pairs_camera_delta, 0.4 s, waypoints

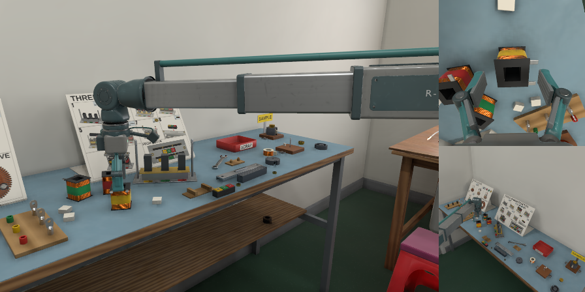R -262 94 848, -1 97 26, 20 26 -94, 76. Base. Camera 384, 1 -97 -26

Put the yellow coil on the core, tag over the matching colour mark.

position x=+1 y=+18 z=+4 rotation rx=+0.0 ry=+0.1 rz=+0.1 | base forward=+0 left=+0 turn_left=+0.0
